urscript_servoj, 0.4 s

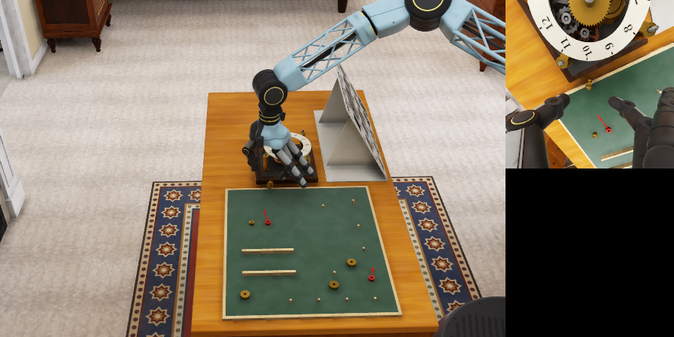R joints 28 68 47 74 -52 60 -137, 867 -38 90, 0 0 -100, -96 27 0, 68, tips 0 -48 176, 30 123 159, 0 44 178, -30 125 157. Torso joints 605. Camera 600 1388 1205, 17 -78 -61, -98 -21 -1
servoj([0.4882, 1.1831, 0.8266, 1.2957, -0.9017, 1.0546, -2.3996])
rq_move(141)
set_thumb([0.000, -0.048, 0.176])
set_index([0.030, 0.123, 0.159])
set_middle([0.000, 0.044, 0.178])
set_ring([-0.030, 0.125, 0.157])
set_torso([0.605])

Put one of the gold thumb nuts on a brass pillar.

servoj([0.4901, 1.1829, 0.8170, 1.3052, -0.9084, 1.0345, -2.3783])
rq_move(191)
set_thumb([0.000, -0.034, 0.175])
set_index([0.030, 0.125, 0.157])
set_middle([0.000, 0.030, 0.178])
set_ring([-0.030, 0.124, 0.157])
